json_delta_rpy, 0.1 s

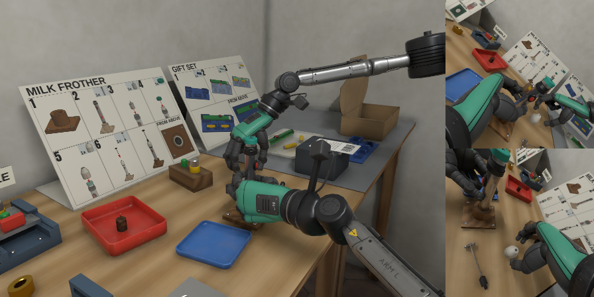R 608 -85 54, 0 1 -100, 58 82 0, 44, tips 15 17 124, 24 76 126, 7 76 125, -10 41 66, -21 39 59. L 528 38 90, 63 -75 -17, -77 -64 0, 17, tips 14 -29 124, 24 -61 126, 6 -61 125, -10 -43 56, -22 -41 51. Base. Camera 196 570 383, 56 -75 -34, -81 -59 -2

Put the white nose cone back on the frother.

{"right": {"position": {"x": 0.5, "y": 0.6, "z": -6.3}}, "left": {"grip": 0.02}}
